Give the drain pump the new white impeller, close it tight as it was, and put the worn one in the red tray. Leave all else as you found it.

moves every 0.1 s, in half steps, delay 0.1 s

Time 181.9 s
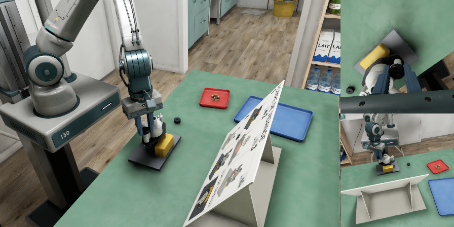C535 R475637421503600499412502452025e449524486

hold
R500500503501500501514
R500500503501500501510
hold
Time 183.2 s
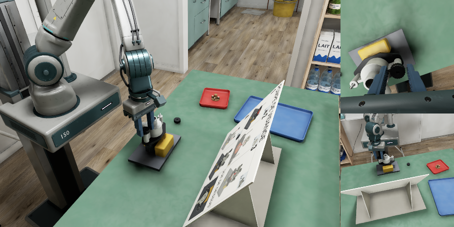C535 R475637421502600500438501421035e448521483

R500500500500450500500
R499500499500466500500
R500498500501482499500
hold
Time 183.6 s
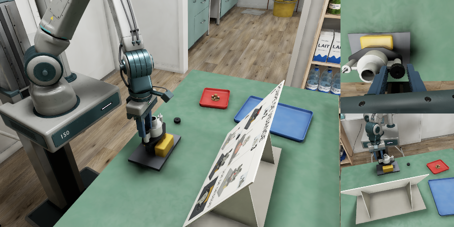C535 R475637421502600501466501406035e445518478

R500500500500500500500
hold
R500500500500500500465
hold
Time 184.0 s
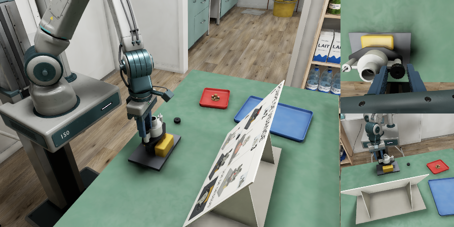C535 R475637421502600501467502405035e445518478

hold
hold
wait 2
R500500500500512500500
R500500500500524500500
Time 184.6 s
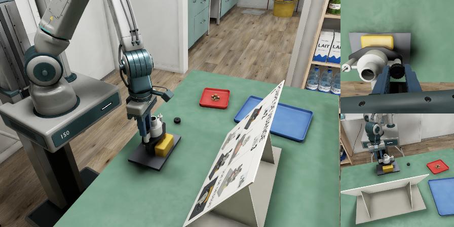C535 R475637421503600501467502406026e444518478

R500500500500532500500
R500500500500532500500
R501500501500522500500
hold
